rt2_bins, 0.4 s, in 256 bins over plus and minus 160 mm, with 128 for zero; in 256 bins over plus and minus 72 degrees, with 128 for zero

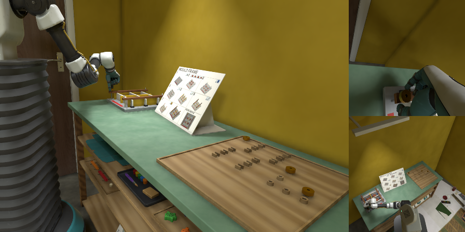R 508 -363 875, 0 -1 -100, 99 -11 0, 20, tips 15 22 124, 15 72 126, 6 43 74, -10 40 66, -21 39 60. Base. Camera -1021 -608 1126, 96 -11 -27, -11 -99 5

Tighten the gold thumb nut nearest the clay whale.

0 128 128 128 129 128 205 201 128 128 128 128 128 128 128 128 128 128 128 128 128 128 128 128 128 128
